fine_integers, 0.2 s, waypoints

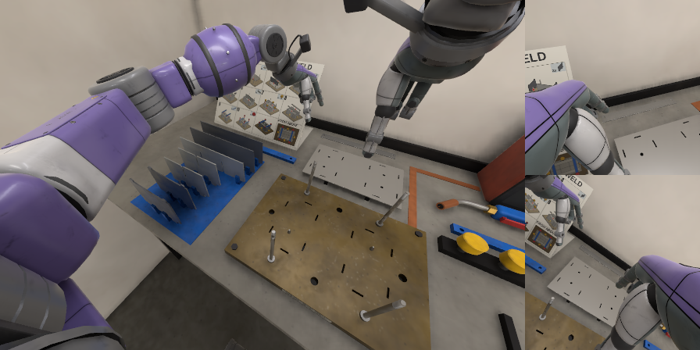R 484 17 277, 0 0 -100, 100 0 0, 72, tips 15 -12 123, 15 105 124, 6 44 74, -10 40 66. L 688 173 190, -1 -50 -87, -100 0 1, 72, tips 15 12 123, 15 -105 124, 6 -43 75, -10 -40 66. Base. Camera 173 42 432, 60 36 -71, 52 -85 0
48425,1746,27678,-22218,-22203,6,7182,1511,-1229,12299,1511,10541,12368,595,4364,7444,-980,4040,6607,68807,17338,19013,19331,-19172,4974,7167,1509,1226,12300,1511,-10544,12366,627,-4337,7454,-987,-4034,6608,0,0,0

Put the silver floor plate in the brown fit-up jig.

48419,1763,27726,-22216,-22203,-4,7200,1492,-1200,12307,1499,10566,12417,597,4362,7433,-979,4048,6608,69213,16851,19100,19445,-19347,4994,7153,1501,1197,12309,1545,-10566,12420,636,-4324,7505,-989,-4035,6599,2,3,0
